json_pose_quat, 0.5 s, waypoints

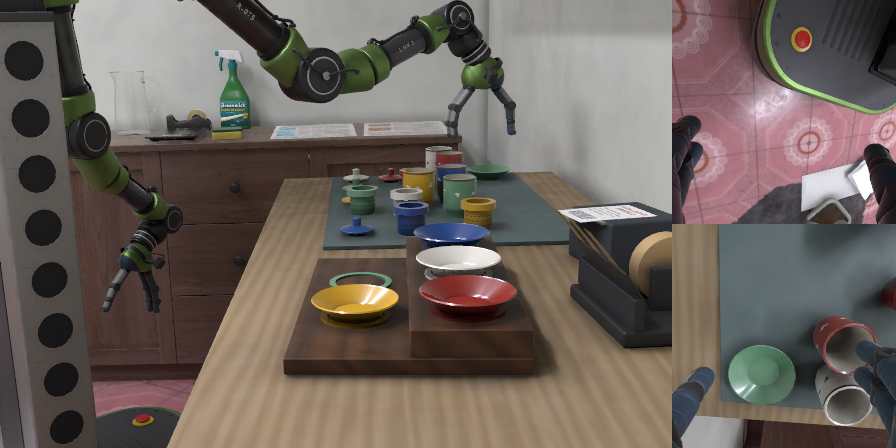R 743 -369 905, -2 -1 -100, -86 52 1, 114, tips 0 -66 145, 12 65 146, -12 65 147. L 218 279 484, -28 -11 -95, -92 -23 30, 126, tips 0 75 145, 12 -74 147, -12 -74 147. Base. Camera -602 -1444 1114, 64 74 -23, 75 -66 -3
{"right": {"position": [0.743, -0.369, 0.905], "rotation": [0.009, 0.492, -0.871, -0.001], "gripper": 0.114, "thumb": [0.000, -0.066, 0.145], "index": [0.012, 0.065, 0.146], "middle": [-0.012, 0.065, 0.147]}, "left": {"position": [0.218, 0.279, 0.484], "rotation": [0.130, 0.781, -0.605, -0.080], "gripper": 0.126, "thumb": [0.000, 0.075, 0.145], "index": [0.012, -0.074, 0.147], "middle": [-0.012, -0.074, 0.147]}, "base": [0.000, 0.000, 0.000]}

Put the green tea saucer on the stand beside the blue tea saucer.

{"right": {"position": [0.791, -0.341, 0.883], "rotation": [0.003, 0.542, -0.840, 0.000], "thumb": [0.000, -0.067, 0.145]}}
